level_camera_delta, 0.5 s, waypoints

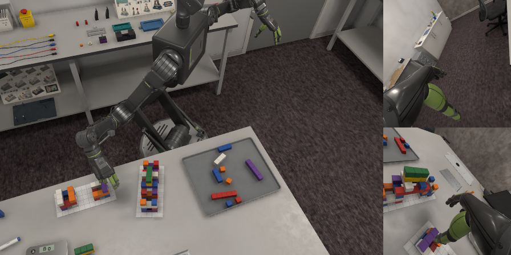R -287 1285 650, -1 100 -1, 63 0 -77, 85, tips 15 -3 124, 24 97 125, 7 97 125, -10 40 66, -21 39 59. L 471 1102 1419, 0 100 0, -91 0 42, 96, tips 15 12 123, 21 -106 124, 4 -106 125, -13 -107 122, -28 -104 102. Base. Camera 1469, 5 81 59, 100 -6 0

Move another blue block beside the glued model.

R671472554501453499501t500499500i500500500m500501500r500500500l500500500 L500500500500500500500 B500500500
